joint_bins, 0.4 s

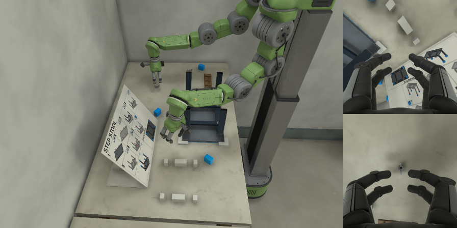R joints -8 23 36 29 146 107 -128, 609 -123 916, 0 0 -100, 20 -98 0, 32, tips 18 -24 130, 18 24 130, -18 24 131, -18 -24 131. L joints 34 -11 62 58 61 -136 -111, 466 406 1003, 13 -12 -98, 67 74 0, 37, tips 18 26 146, 18 -27 146, -18 -26 146, -18 27 146. Torso joints 837. Base. Camera 384 1127 1874, 8 -70 -71, -100 -8 -4

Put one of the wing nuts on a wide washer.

127 126 130 129 127 129 128 64 128 128 128 128 128 128 128 128 128 128 128 128 130 128 128 128 129 128 127 75 128 128 128 128 128 128 128 128 128 128 128 128 128 128 128 128
